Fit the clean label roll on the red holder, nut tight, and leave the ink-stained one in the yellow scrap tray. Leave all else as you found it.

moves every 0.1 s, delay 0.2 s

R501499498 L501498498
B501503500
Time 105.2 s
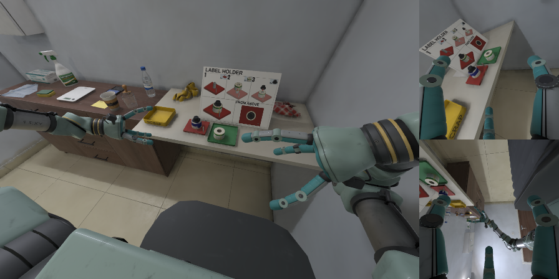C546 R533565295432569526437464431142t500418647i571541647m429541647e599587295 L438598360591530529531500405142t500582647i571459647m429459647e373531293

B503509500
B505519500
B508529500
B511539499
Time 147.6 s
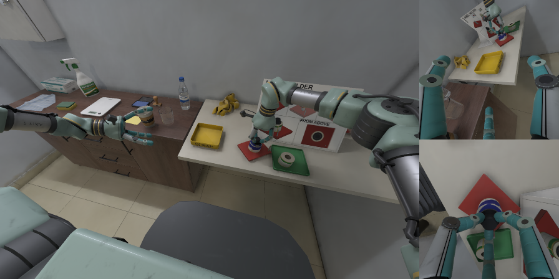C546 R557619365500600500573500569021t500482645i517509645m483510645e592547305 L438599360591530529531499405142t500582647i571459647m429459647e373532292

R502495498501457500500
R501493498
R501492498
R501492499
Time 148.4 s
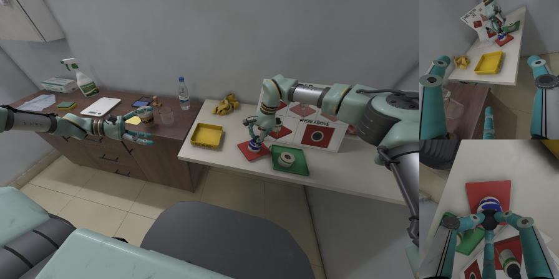C546 R557617365500600500519500598021t500483645i516508645m482511646e591544304 L438599360591530529531499405142t500582647i571459647m429459647e373532293

Rt500510496i485501495m518486489
Ri485503496m517484489
Ri485503495m519482487
hold
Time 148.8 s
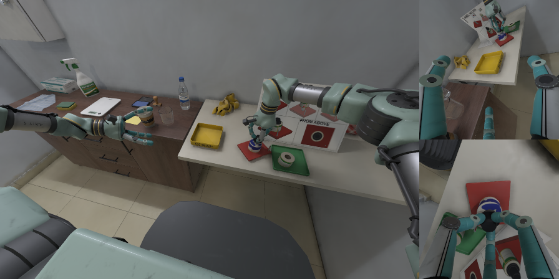C546 R557617365500600500519500598021t500483645i515506644m481514647e592544304 L438599360591530529531499405142t500582647i571459647m429459647e373532293

R500501499
hold
hold
R501500498
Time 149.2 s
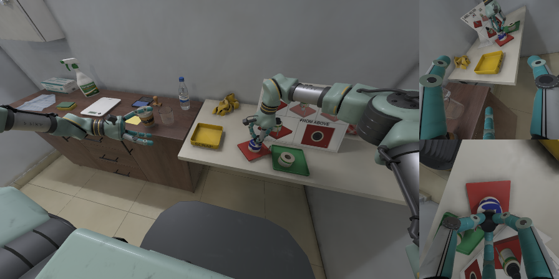C546 R557617365500600500519500598021t500483645i513508644m478511647e591544305 L438599360591530529531499405142t500582647i571459647m429459647e373532293

R501499498
Rt499510495i488501495m524485486
hold
R500498498500501500500
R497496498500505500500t499509496i489501496
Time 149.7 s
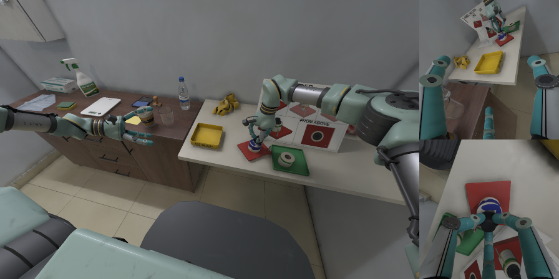C546 R557617365500600500519500598021t500483645i513508644m478511647e591544304 L438599360591530529531499405142t500582647i571459647m429459647e373532293

R493494498500512500500
R486492498500523500500
R479491498500534500500t499509496i489502496m524484485
R471492498500544500500e480503508
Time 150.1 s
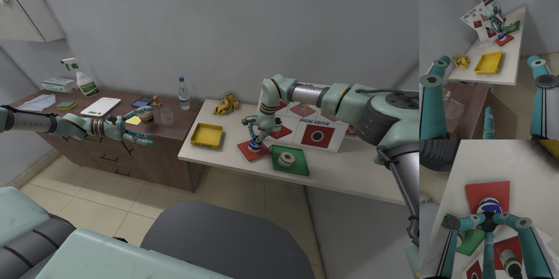C546 R555617365500600500526500597021t500483645i513508644m479511647e590543305 L438599360591530529531499405142t500582647i571459647m429459647e373532293

R465495498500551500500t499510495m525483484e476508510
R462500498500555500500t499512494i486500494m527482482
R462505498500556500500t499514493i484499493m529481480
R464512498500557500500t499515492i483498491m530481479
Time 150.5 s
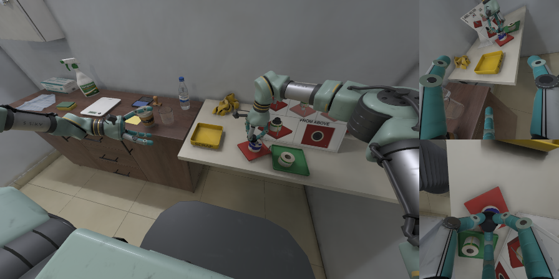C546 R546614365500600500567500574021t500483645i513508644m479511647e585544307 L438598360591530529531499405142t500582647i571459647m429459647e373532292

R466519498500556501500t498515492i483498492m529481480
R469526498500554500500t498514493
R473529498501550500500t498514493i484498493
R478530498501542500500t498514493
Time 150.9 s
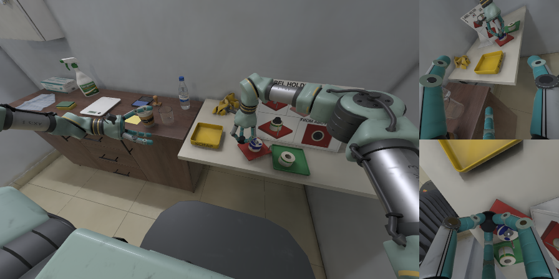C546 R535618365500600500598500522021t500484645i512509644m478511647e577549310 L438598360591530529531499405142t500582647i571459647m429459647e373531292

R484528498501533500500t498514493
R491525498500522501500t498514493i485498493m530482479
R495521498500513501500t498513494i486499494m529482480
R499515498t499508496i491502497m523485486
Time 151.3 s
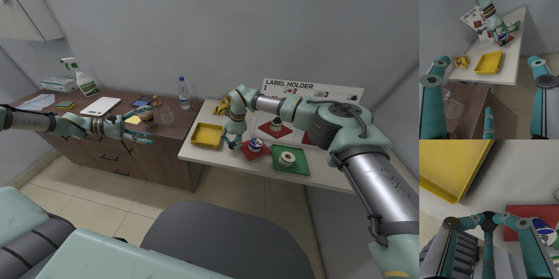C546 R528628365500600500597500477021t500484645i512509644m478511647e572556311 L438598360591530529531499405142t500582647i571459647m429459647e373531292

R501509499500503500500t499505498i495501498m515490492
R501504498t500501499i498500499m504497498
Rt500499500i501500500m499500500
R500498498t500498500i502501500m498501500
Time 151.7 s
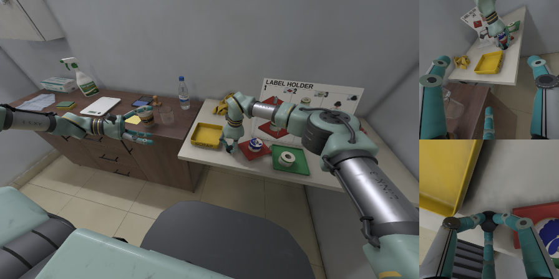C546 R527633365500600500595500469022t500483645i513509645m478511647e571559311 L438598360591530529531499405142t500582647i571459647m429459647e373531292

R501497498t500497500i503502500m498501500
R501496499t500494500i506504500m497502499
Rt500488500i511506501m492505499
Rt500489501i511506502m494504500
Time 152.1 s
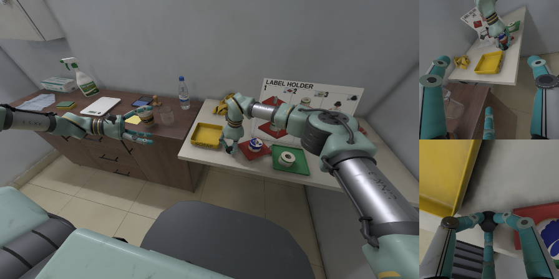C546 R527633365500600500595500469028t500480645i515510645m475513647e571559311 L438598360591530529531499405142t500582647i571459647m429459647e373531292

Rt500492501m498502500
Ri505502501
Rt500497500i504501500m500501500
R501496498t500489500i510505500m493505500
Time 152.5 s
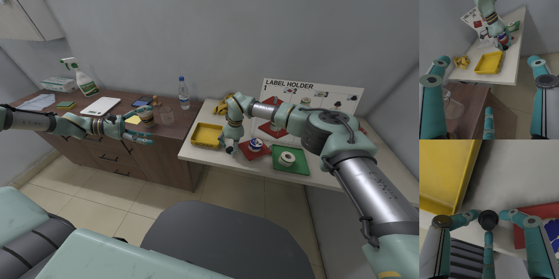C546 R527633365500600500595500469048t500468646i526516646m470517647e571559311 L438598360591530529531499405142t500582647i571459647m429459647e373531292

R501492498t500486500i513507500m489507500
R502483498501501500500
R503474498502503500500
R507464499504508500500
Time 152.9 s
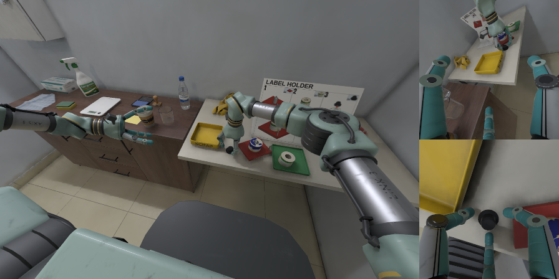C546 R527632365500600500595500469069t500457646i536521647m464521647e572558311 L438598360591530529531499405142t500582647i571459647m429459647e373531292

R513457499507514500500
R521454498510523501500
R528454497513532501500
R532458495516539502500e540483486
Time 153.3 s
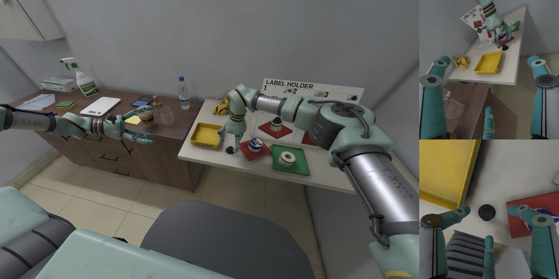C546 R529621365500600505592502460076t500454646i540523646m460523646e578550310 L438598360591530529531499405142t500582647i571459647m429459647e373531292

R533463495517544504500
R533473494517547506500
R532482494517549508500
R532494495517549510500
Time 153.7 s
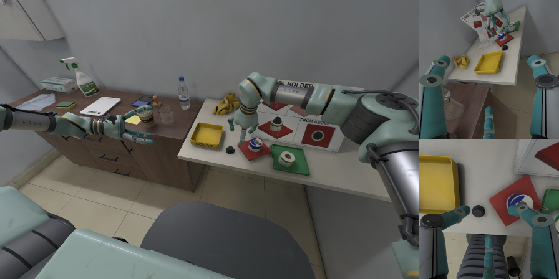C546 R539608365503598521568513428077t500454646i540523646m460523646e591545305 L438598360591530529531499405142t500582647i571459647m429459647e373531292

R532505497517549512500
R530513499516547513500
R528518501514542514500
R522517502511534512500
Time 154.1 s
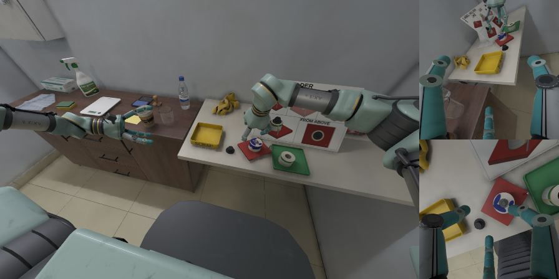C546 R549606364508593536520534408077t500454646i540523646m460523646e602549300 L438598360591530529531499405142t500582647i571459647m429459647e373531292

R517514502508524509500
R510509501505515505500
R506505500503508503500
R503501499
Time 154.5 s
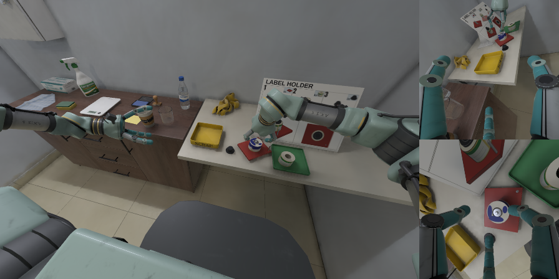C546 R556612365511589544482545413077t500454646i540523646m460523646e606556297 L438598360591530529531499405142t500582647i571459647m429459647e373531292

hold
hold
hold
R500502499
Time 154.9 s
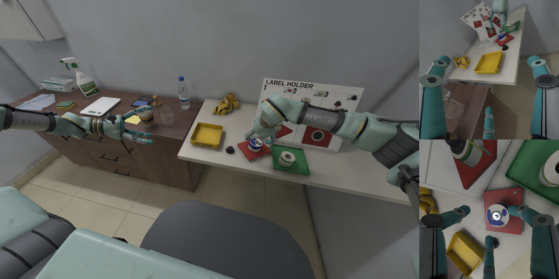C546 R557613366512589545476546414077t500454646i540523646m460523646e606557297 L438598360591530529531499405142t500582647i571459647m429459647e373531292

R500506499
R500513499
R501518500
R501523500
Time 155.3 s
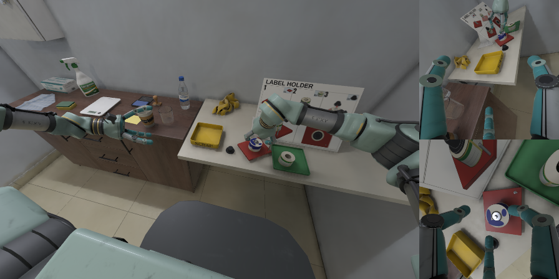C546 R557614366512589545477546414077t500454646i540523646m460523646e606558297 L438598360591530529531499405142t500582647i571459647m429459647e373531292

R501526500
R500526499
R500523499
R500517498
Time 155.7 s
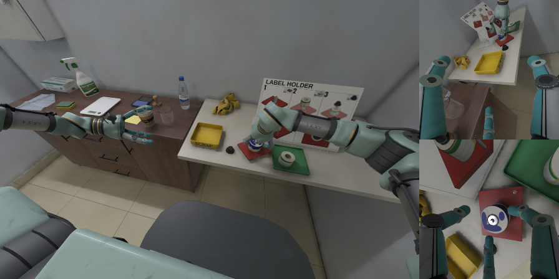C546 R557622366512589544477546414077t500454646i540523646m460523646e606563297 L438598360591530529531499405142t500582647i571459647m429459647e373531292

R501511498
R501506498e498501501
Re497499502
hold
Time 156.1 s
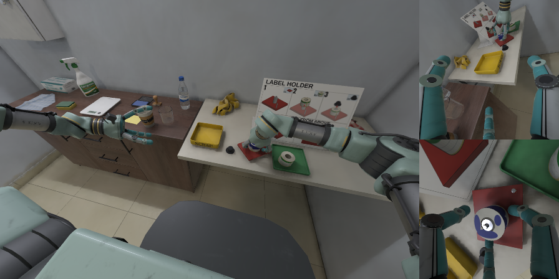C546 R557628366512589544477546414077t500454646i540523646m460523646e605567297 L438598360591530529531499405142t500582647i571459647m429459647e373531292

Rt500504500i496498500m503498500
Rt500512500i490494500m510494500
Ri490494500m510494500
Rt500512500i490494500m510494500
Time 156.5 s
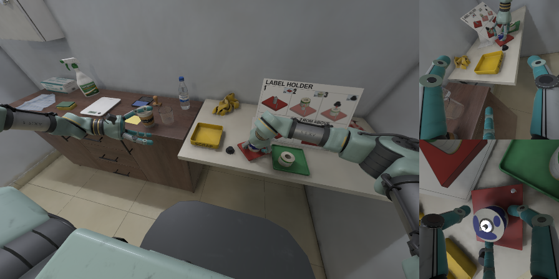C546 R557628366512589545477546414069t500458646i537521647m463522647e605566297 L438598360591530529531499405142t500582647i571459647m429459647e373532293

Rt500501500i499499500m501499500
Rt500503499i494497498m505497498
Rt500508497i488493496m511493496
Rt500512497i484491495m515492495
Rt500511497i485492495
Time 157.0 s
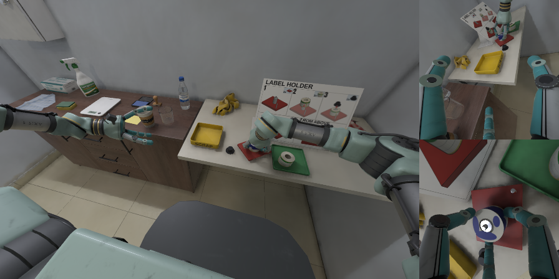C546 R557628366512589544477546414057t500464646i532518647m468518646e605566297 L438598360591530529531499405142t500582647i571459647m429459647e373532293

Rt500510497
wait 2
R501494499
R501489499
R501480499
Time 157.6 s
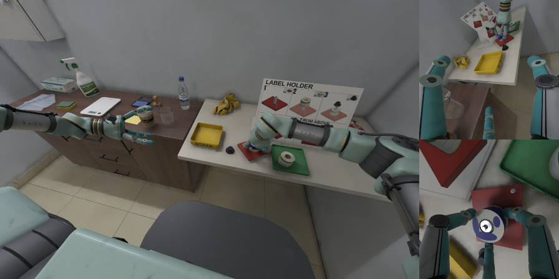C546 R557628366512589544477546414055t500466646i531518646m469518646e605566297 L438598360591530529531499405142t500582647i571459647m429459647e373532293

R500472499
R498464500
R494460501
R484461505500498499500
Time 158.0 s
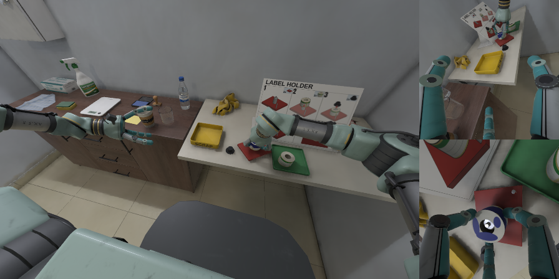C546 R557623366512589545477546414054t500466645i532518646m469518646e606562297 L438598360591530529531499405142t500582647i571459647m429459647e373532293

R473467510500495499500t500508498
R459476516499492499500
R448484520498489499500
R440491523498487498500m515493495
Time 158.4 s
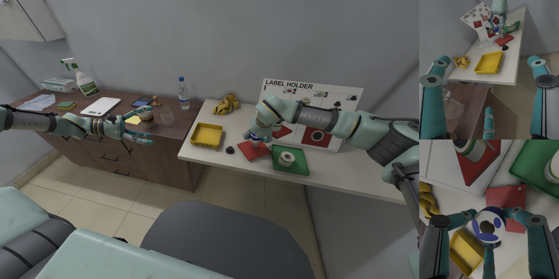C546 R551611368511589545479546414053t500467645i531517646m469518646e600555301 L438598360591530529531499405142t500582647i571459647m429459647e373532293

R436495525497485498500i485494496
R435500525497483498500
R434503524497481499500
R434507522497479500500
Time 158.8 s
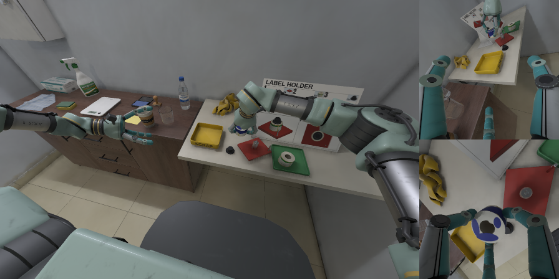C546 R533609376507590543493544410053t500467645i531517646m469518646e583553309 L438598360591530529531499405142t500582647i571459647m429459647e373532292

R435510520496477501500
R440511517497478502500
R447512513497479503500
R459509509498484503500
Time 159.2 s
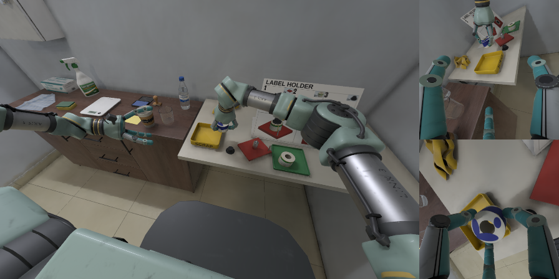C546 R511612383498592539514539409053t500467645i531517646m469518646e563556312 L438598360591530529531499405142t500582647i571459647m429459647e373531292

R472507505499488502500
R484503502500493501500
Ri484495495
hold
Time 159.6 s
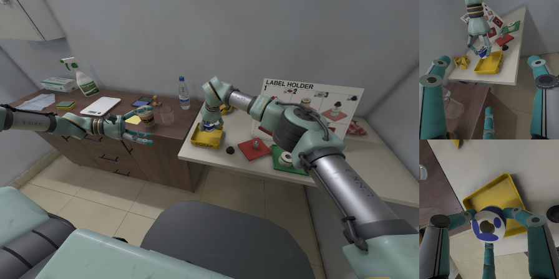C546 R498615387489593535529537412053t500467645i531517646m469518646e552559313 L439598360591530529531499405142t500582647i571459647m429459647e374531292

R500498498
hold
hold
hold
R501502498
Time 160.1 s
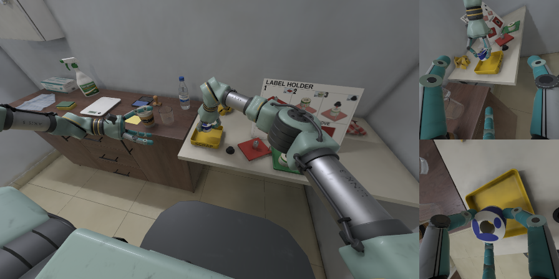C546 R497615387488593535530537412053t500467645i531518646m469518646e551559313 L439598360591530529531499405142t500582647i571459647m429459647e374531292

R501507499499500499500
R502515499
R502521499498500498500
R502527499t500507498m515494495
R502529499499500498500
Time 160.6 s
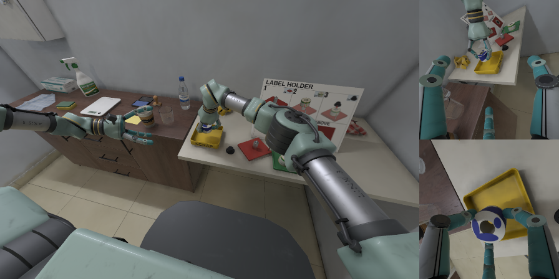C546 R497620387489593534531536412053t500467645i531518646m469518646e549561312 L439598360591530529531499405142t500582647i571459647m429459647e374531292

R502527499
R501522498
R501514498500500499500
R501508498t500505499i488496497m512496497
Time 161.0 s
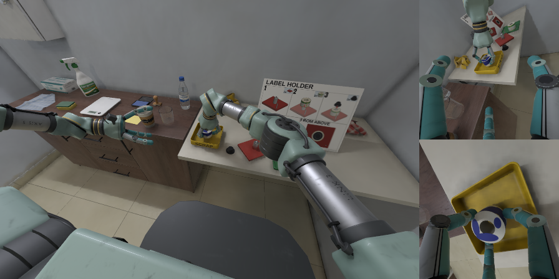C546 R497629387490594533531534412053t500467645i531518646m469518646e546566312 L439598360591530529531499405142t500582647i571459647m429459647e374531292

Rt500502499i496499499m504499499
Rt500499500i501500500m499500500
Rt500498500i502501500m498501500
Rt500497500i503502500m497501500
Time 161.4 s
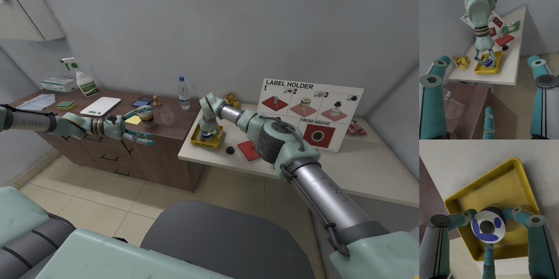C546 R497631388491594533532534412055t500466645i532518646m468518646e545567311 L439598360591530529531499405142t500582647i571459647m429459647e374531292

Rt500496500i503502500m497502500
Rt500489500i507504500m493505500
Rt500490501m494504500
Ri505503500
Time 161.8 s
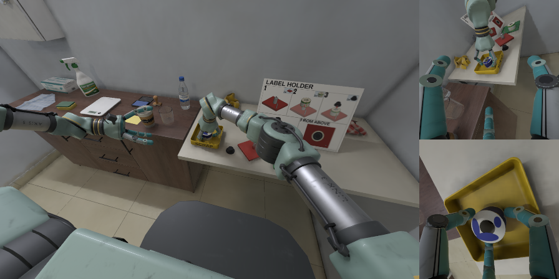C546 R497631388491594533532534412064t500461646i535520646m464521646e545567311 L439598360591530529531499405142t500582647i571459647m429459647e374531292

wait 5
R501498497
hold
hold
hold
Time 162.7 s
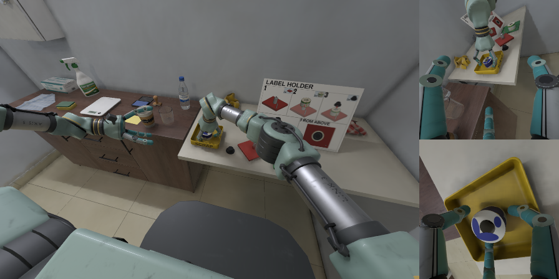C546 R497631387491594533532534412076t500454646i540523646m460523646e545567311 L439598360591530529531499405142t500582647i571459647m429459647e374531292

R502494497
R502489497
R502480497
R504473497
R511466496
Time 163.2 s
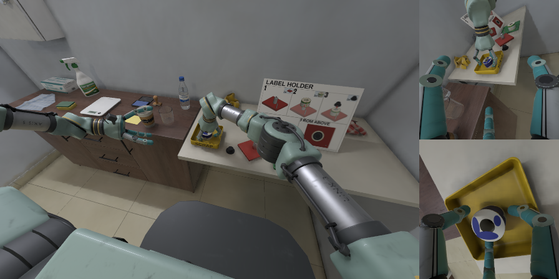C546 R497630387491594533532534412076t500454646i540523646m460523646e546566312 L439598360591530529531499405142t500582647i571459647m429459647e374531292

R520463494500501501500
R533462491
R545464486500502501500e551483501
R554468482500503501500
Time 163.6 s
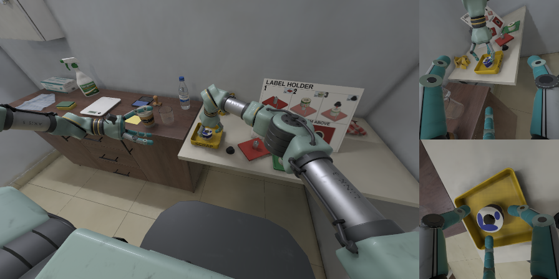C546 R501620386491594533531534411076t500454646i540523646m460523646e554559313 L439598360591530529531499405142t500582647i571459647m429459647e374531292

R560471477500504501500
R562475473501504502500
R563478470501504502500
R562481467502505502500
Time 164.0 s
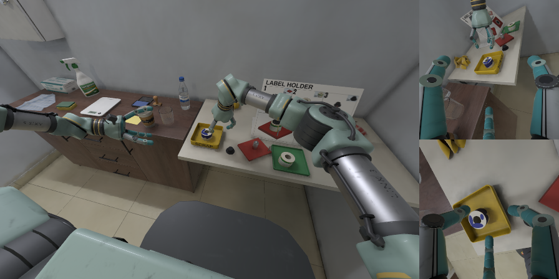C546 R517610381491594534528535411076t500454646i540523646m460523646e576555310 L439599360591530529530499405142t500582647i571459647m429459647e373532292

R562485465502506501500
R562489462502507501500
R562492461503507501500
R561497461503509501500
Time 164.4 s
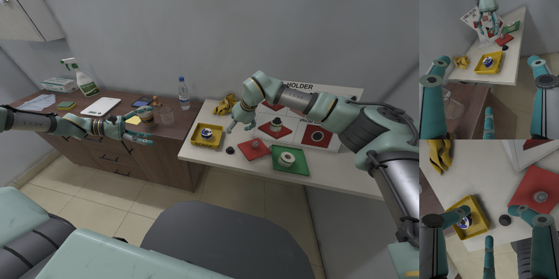C546 R536605372491592537522538410076t500454646i540523646m460523646e598552302 L438599360591530529531499405142t500582647i571459647m429459647e373532293

R561501461503510501500
R561507462503512501500
R561512464503514501500
R561517467503516501500
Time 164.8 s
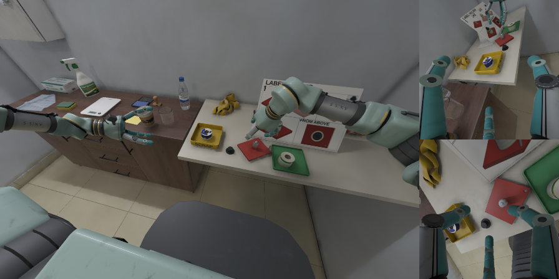C546 R556604360494591541513542410076t500454646i540523646m460523646e616553289 L438599360591530529531499405142t500582647i571459647m429459647e373532293

R560521470503518500500
R556522474502518500500
R549522479502516499500
R537518485501513500500
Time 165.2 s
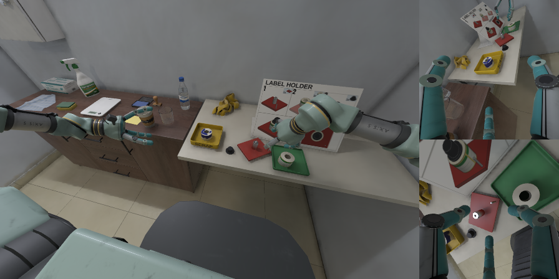C546 R575610350501589545497545411076t500454646i540523646m460523646e628558275 L438599360591530529531499405142t500582647i571459647m429459647e373532293

R526513490501510499500
R515507494
hold
R503501498500501500500
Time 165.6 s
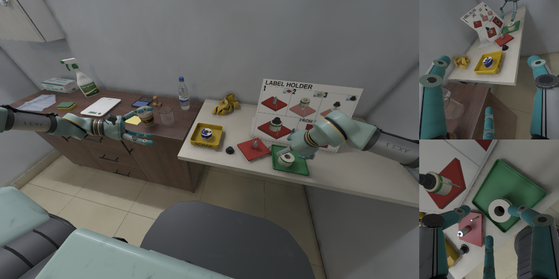C546 R587615346508589546484546413076t500454646i540523646m460523646e632561269 L438599360591530529531499405142t500582647i571459647m429459647e373532293

hold
hold
R501499499
hold
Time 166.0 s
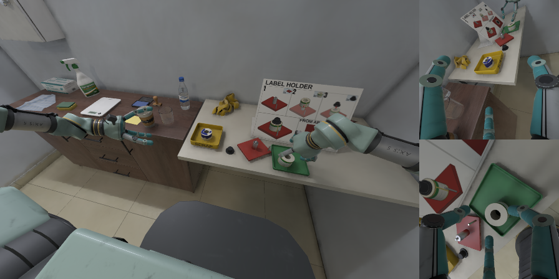C546 R588616345509589545483546413076t500454646i540523646m460523646e633561269 L438599360591530529531499405142t500582647i571459647m429459647e373532293

hold
hold
hold
R500499500
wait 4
R501502499
R501506500
R501512501
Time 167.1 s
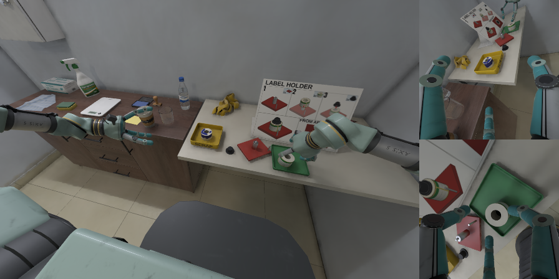C546 R588616346509589545483546413076t500454646i540523646m460523646e633561269 L438599360591530529531499405142t500582647i571459647m429459647e373532293

R500517502
R500522501
R500526501
R500525500
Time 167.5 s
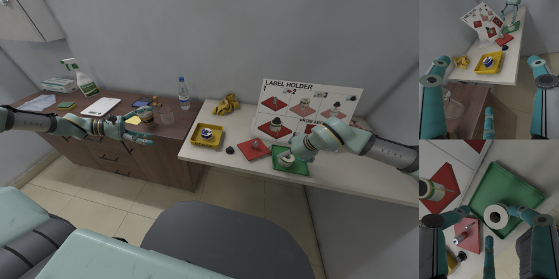C546 R588621346509589545483546413076t500454646i540523646m460523646e632564269 L438599360591530529531499405142t500582647i571459647m429459647e373532293

R500523499
R500517499
R501512499
R501506499
